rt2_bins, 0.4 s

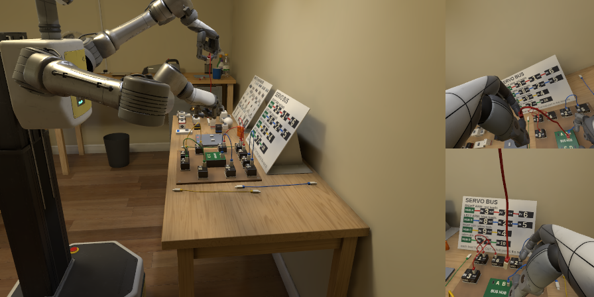R 578 -27 988, 14 52 -84, 98 -17 6, 17, tips 16 28 122, 17 74 124, 7 47 80, -11 43 71. L 581 44 1187, 0 0 -100, -94 -34 0, 0, tips 18 -39 122, 19 -62 123, 7 -49 68, -11 -46 60. Base. Camera 488 -1171 1285, 12 93 -35, 99 -12 1

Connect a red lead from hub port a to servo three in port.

0 133 145 124 127 127 129 213 128 128 128 128 128 128 128 128 128 128 128 128 128 128 128 128 128 128 254 128 128 128 128 128 128 128 128 128 128 128 128 128 128 128
